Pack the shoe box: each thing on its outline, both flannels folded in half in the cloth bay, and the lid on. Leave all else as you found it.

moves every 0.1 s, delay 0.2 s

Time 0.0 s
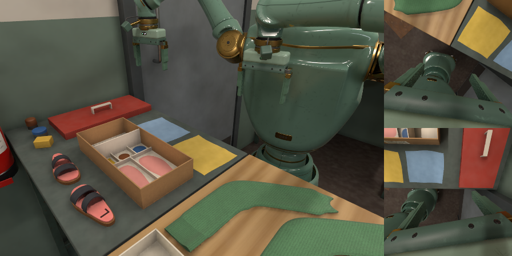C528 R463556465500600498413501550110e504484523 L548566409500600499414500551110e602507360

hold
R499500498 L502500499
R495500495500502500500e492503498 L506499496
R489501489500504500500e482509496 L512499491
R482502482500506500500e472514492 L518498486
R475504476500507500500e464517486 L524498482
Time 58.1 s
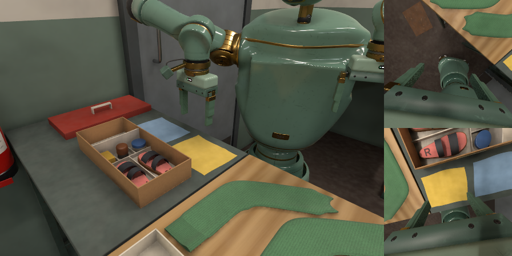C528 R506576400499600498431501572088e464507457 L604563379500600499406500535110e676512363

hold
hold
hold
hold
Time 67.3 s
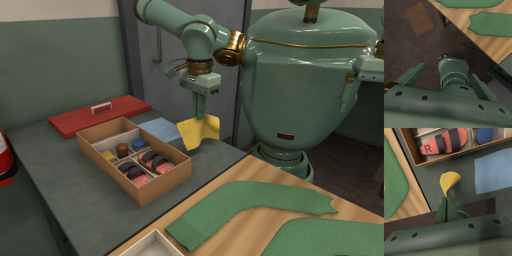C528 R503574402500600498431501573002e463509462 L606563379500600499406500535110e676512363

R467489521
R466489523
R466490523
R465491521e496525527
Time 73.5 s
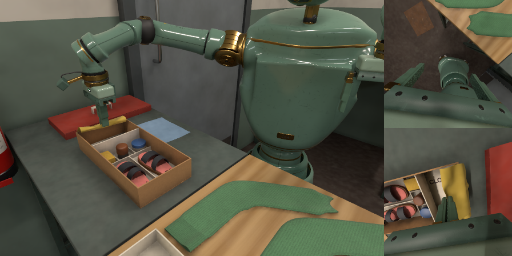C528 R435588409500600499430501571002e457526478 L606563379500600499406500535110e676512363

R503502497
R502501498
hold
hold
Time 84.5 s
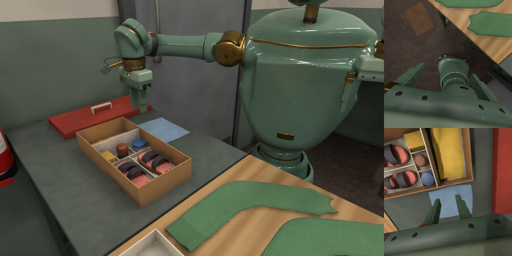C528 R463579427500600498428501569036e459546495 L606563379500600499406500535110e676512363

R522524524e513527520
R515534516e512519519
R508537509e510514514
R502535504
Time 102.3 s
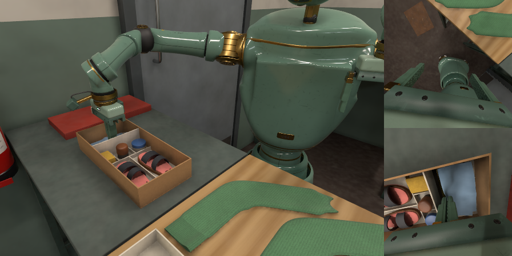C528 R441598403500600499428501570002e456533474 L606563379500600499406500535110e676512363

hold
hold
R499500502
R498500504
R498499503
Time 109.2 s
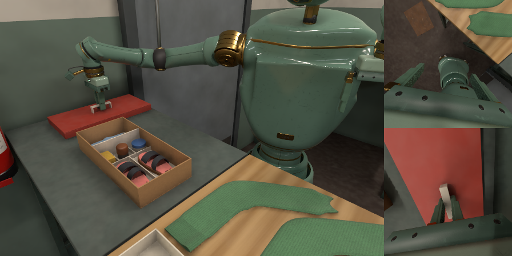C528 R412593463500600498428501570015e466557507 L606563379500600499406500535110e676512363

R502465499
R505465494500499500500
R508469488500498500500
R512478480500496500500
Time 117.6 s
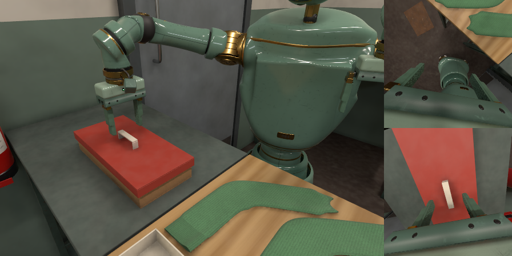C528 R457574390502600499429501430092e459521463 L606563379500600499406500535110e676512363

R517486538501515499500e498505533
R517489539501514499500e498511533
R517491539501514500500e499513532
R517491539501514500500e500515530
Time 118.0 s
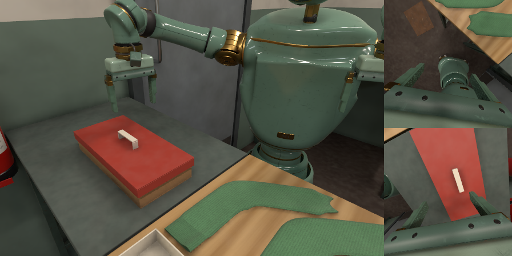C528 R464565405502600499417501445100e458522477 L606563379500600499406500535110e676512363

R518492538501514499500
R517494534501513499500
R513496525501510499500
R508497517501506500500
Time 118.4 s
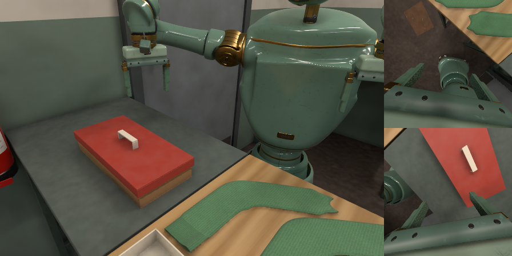C528 R471561421501600498407500462100e458529489 L606563379500600499406500535110e676512363

R505497512502504500500e502502506
R505497511501504500500e503497508 Le500500501
R505497510501503500500e503495510
R504498509500503499500e505491511
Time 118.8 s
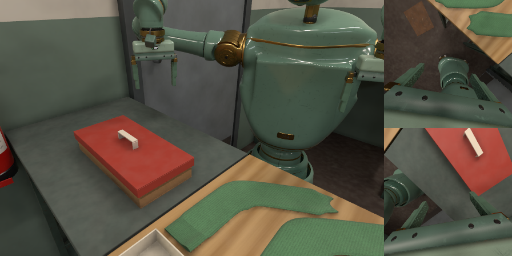C528 R473560426501600499405501469100e459531492 L606563379500600499406500535110e677512363

R503499507e504493509
R501499504500501500500e502497504
hold
hold
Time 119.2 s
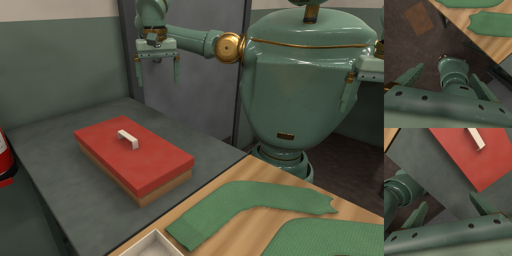C528 R475560429502600498404501472100e460529496 L606563379500600499406500535110e677512363

hold
hold
hold
hold
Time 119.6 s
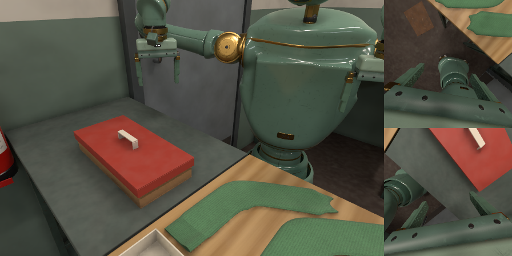C528 R475560429501600499404501472100e460529496 L606563379500600499406500535110e676512363

hold
hold
hold
hold
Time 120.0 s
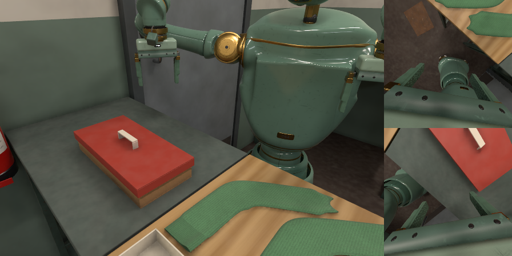C528 R475560429501600499404501472100e460529496 L606563379500600499406500535110e676512363

hold
hold
hold
hold
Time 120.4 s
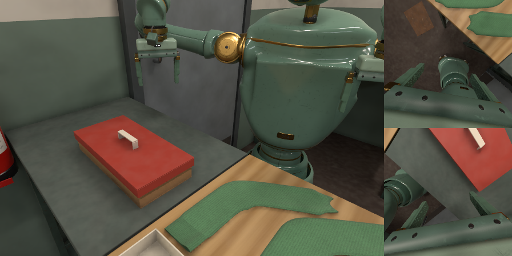C528 R475560429501600499404501472100e460529496 L606563379500600499406500535110e676512363

done
